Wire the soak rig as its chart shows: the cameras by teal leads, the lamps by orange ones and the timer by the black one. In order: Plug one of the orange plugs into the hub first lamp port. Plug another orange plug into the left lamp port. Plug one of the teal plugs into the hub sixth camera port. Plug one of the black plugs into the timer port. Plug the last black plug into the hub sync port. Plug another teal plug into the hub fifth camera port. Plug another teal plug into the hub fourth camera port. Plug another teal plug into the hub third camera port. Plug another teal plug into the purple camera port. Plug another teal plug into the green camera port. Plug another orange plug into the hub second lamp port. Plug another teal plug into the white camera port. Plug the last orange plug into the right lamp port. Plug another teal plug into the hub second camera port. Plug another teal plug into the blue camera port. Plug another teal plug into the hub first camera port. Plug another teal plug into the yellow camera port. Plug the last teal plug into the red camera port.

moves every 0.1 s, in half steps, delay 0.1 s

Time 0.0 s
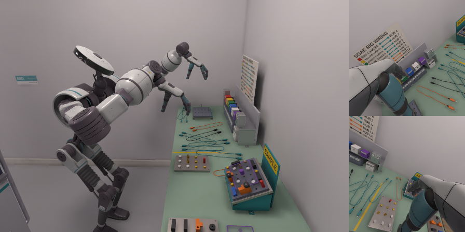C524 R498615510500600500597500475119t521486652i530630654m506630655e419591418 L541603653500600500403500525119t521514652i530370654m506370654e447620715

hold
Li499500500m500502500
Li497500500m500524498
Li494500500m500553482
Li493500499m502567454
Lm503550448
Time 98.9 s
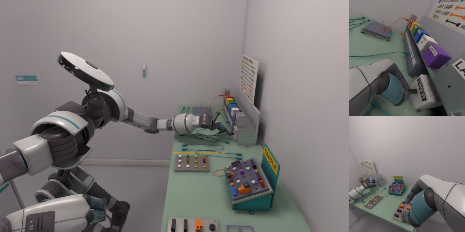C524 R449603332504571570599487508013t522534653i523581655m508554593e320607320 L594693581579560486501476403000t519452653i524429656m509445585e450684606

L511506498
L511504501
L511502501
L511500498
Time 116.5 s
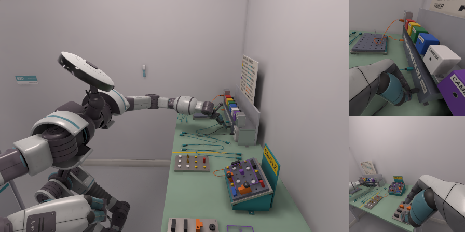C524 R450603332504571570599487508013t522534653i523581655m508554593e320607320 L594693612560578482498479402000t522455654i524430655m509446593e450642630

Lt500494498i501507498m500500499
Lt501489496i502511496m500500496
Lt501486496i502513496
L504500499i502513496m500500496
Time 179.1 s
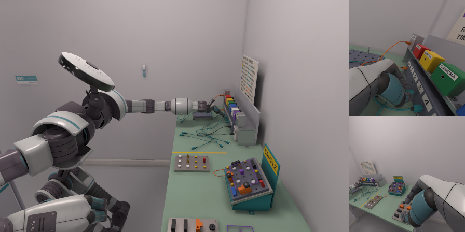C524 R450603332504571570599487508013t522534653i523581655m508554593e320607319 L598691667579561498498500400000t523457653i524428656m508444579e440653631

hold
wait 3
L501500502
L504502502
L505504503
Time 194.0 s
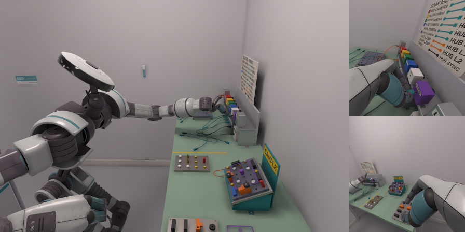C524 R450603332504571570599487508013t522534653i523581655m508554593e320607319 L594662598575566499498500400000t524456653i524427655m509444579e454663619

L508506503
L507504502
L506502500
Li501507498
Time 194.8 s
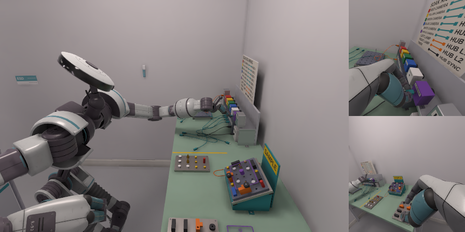C524 R450603332504571570599487508013t522534653i523581655m508554593e320607319 L596663599575566499498501400000t523456653i524427655m509444579e455663618

L503502500t502487496i502514495
L504502499t503481494i504519493
L507502499t503480493i504520492
L510504496t503479493i504521492
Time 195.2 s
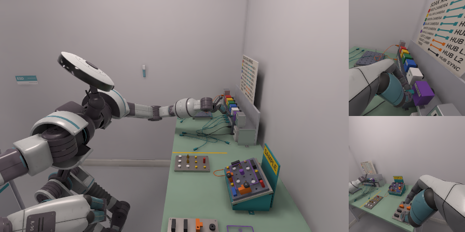C524 R449603332504571570599487508013t522534653i523581655m508554593e320607319 L596663599575566499498501400000t523455653i525428655m509444578e455663618

L512506495t503480493
L512506495
L510506494498500501500
L510508494
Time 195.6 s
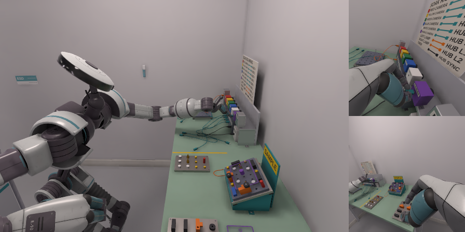C524 R449603332504571570599487508013t522534653i523581655m508554593e320607319 L597663599575566499499501400000t522455653i526428655m509444578e456664617

L512510495t504480493i502521492
L511510498
L513506499
hold
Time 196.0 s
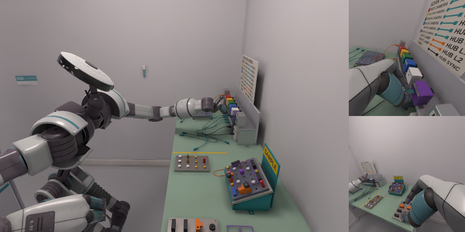C524 R449603332504571570599487508013t522534653i523581655m508554593e320607319 L597663599575566499499500400000t521455653i525428655m509444578e457664617

L513504494
Lt506481493
L515510492
hold
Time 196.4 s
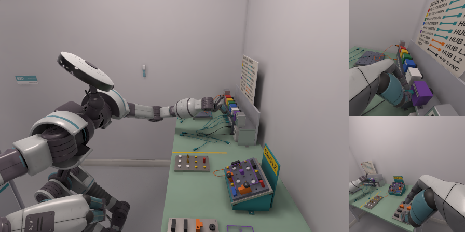C524 R449603332504571570599487508013t522534653i523581655m508554593e320607319 L597663599575566499499500400000t521454653i524428655m509444578e457664616

hold
hold
hold
L506504498t504485495i502516494
L503502500t502495499i501506499
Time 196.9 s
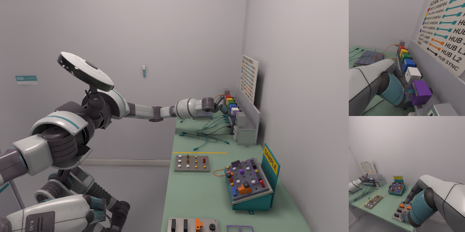C524 R449603332504571570599487508013t522534653i523581655m508554593e320607319 L598663598575566499499500400000t522455653i524428655m509444578e458664616

Lt500501500i500499500
hold
Lt500501500
Li500500499
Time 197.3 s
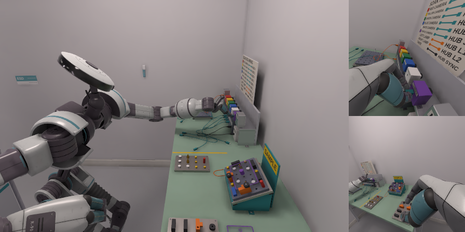C524 R449603332504571570599487508013t522534653i523581655m508554593e320607319 L598663598575566499498500400001t522456653i524426655m509444578e457664616

Lt500503500i500498500
Lt501504500i500496500
Li500496500
Lt500503500i500498500m500500502
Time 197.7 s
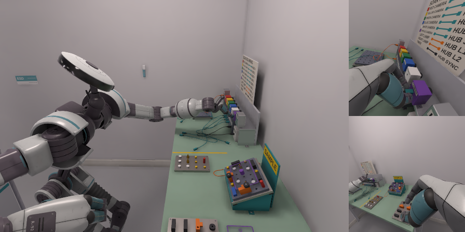C524 R450603332504571570599487508013t522534653i523581655m508554593e320607319 L598664598575566499498500400005t522460653i524423655m509444578e458664616

Lt499502500i499499500m500502508
L494494500t499504500i499497500m500501510
L483486502m500501510e491488514
L467476502e481482524
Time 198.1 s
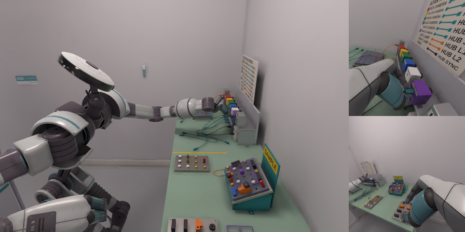C524 R450604332504571570599487508013t522534653i523581655m508554593e320607319 L598663598575566499498500400009t522463653i523420655m509446587e457664616

L454466503m500500504e474478531
L441458496502500496500t500501500m500500503e465480533
L430454484504498489500e460482533
L420456469508494482500e459486529
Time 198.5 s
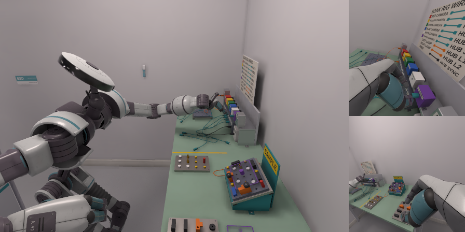C524 R450603332504571570599487508013t522534653i523581655m508554593e320607319 L588656598577564500499501400012t522465653i523418655m509446592e452660622

L413456459511490477500e462494523
L413466449513492472500e465500518
L416484438513496470500e467508513
L436518439507506475500e459508514
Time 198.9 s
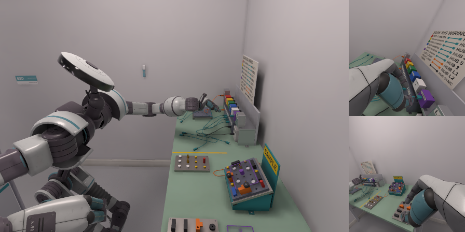C524 R450604332504571570599487508013t522534653i523581655m508554593e320607319 L571647589586550508505509400012t522465653i523418655m509446593e444658627

L469558453501522489500e447496525
L499582472494534500500e441476533
L514590482492538507500e444464536
L520588490491538511500e454452535
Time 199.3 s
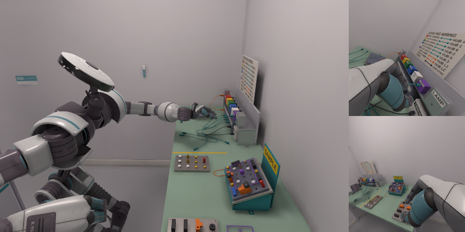C524 R450604332504571570599487508013t522534653i523581655m508554593e320607319 L565656580590543498493510401012t522465653i523418655m509446593e434658631

L523590493492538515500e463452530
L527588495493538517500e471456525
L527588497495540515500e479460519
L524584497496536514500e488470513
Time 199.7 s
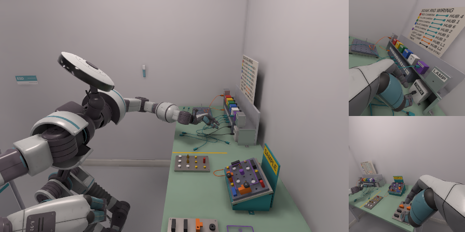C524 R450603332504571570599487508013t522534653i523581655m508554593e320607319 L570676577581550470464502407012t522465653i523418655m509446593e427650636

L518574500496530511500
L513556499497522508500
L508542501498516507500
L504526499
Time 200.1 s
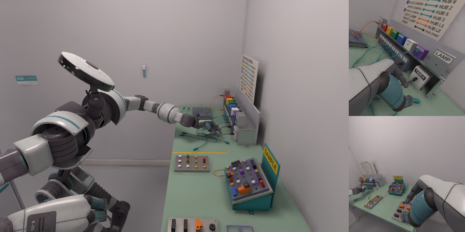C524 R450603332504571570599487508013t522534653i523581655m508554593e320607319 L573690576570555454447497415012t522465653i523418655m509446593e425647638

hold
hold
L501500502500502500500
hold
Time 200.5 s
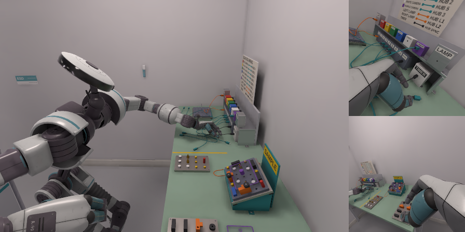C524 R450603332504571570599487508013t522534653i523581655m508554593e320607319 L574692576568556453446496416012t522465653i523418655m509446593e425648638

hold
L525506486500510500500
L548514473500520500500
L559524467498524501500
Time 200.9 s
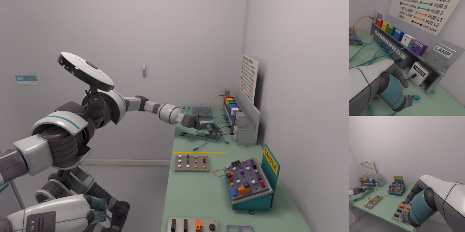C524 R449603332504571570599487508013t522534653i523581655m508554593e320607319 L577693574566556449441496419012t522465653i523418655m509446593e426648637

L553526472498524501500
L534526481500516500500
L516526491e515514490
L502528496m499499500
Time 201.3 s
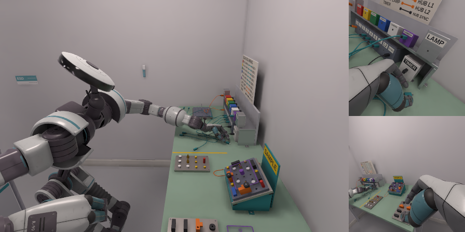C524 R450604332504571570599487508013t522534653i523581655m508554593e320607319 L585698569558556441431495428012t522465653i523418655m509446593e433655633

L500526500
L500520500
hold
hold
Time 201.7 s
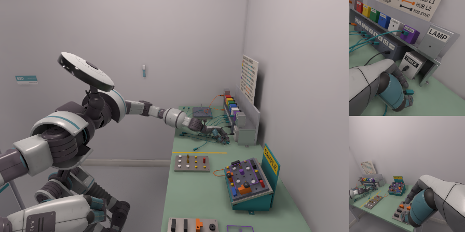C524 R449603332504571570599487508013t522534653i523581655m508554593e320607319 L586702569558556441431496428013t522465653i523419654m508445593e433657632

L502506499t500495499i500504499m501500499
L502504499t500490498i501509498m501500496
Lt500487497i501513497
Lt500489497m500500496
Lt500492498i501507498m500500496
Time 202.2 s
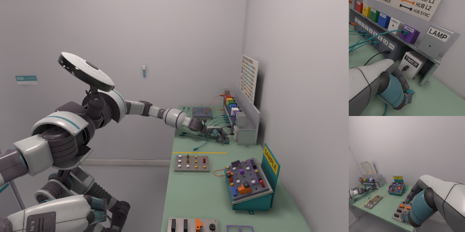C524 R450604332504571570599487508013t522534653i523581655m508554593e320607319 L586702568558556441431496428000t523457651i524427653m509445589e433657632

Lm500500496
Li501507498m500500496
Lt500492498m500500496
Li501508498m500500496
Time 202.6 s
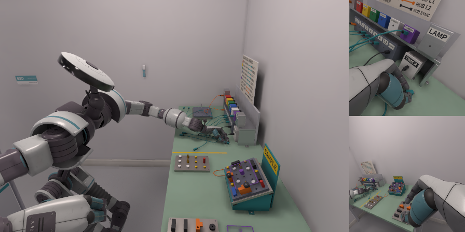C524 R450603332504571570599487508013t522534653i523581655m508554593e320607319 L586702568558556441431496428000t522456651i524427653m509445585e433657632

Lm500500496
Lt500492498m500500496
Lt500491498i501509498
hold
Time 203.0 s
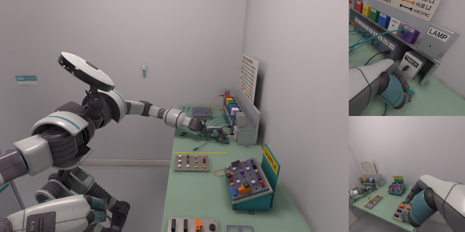C524 R450603332504571570599487508013t522534653i523581655m508554593e320607319 L586702569558556441431496428000t522456652i524427653m509445580e433657632

hold
Lt501490497i502511497
hold
hold
L500502500
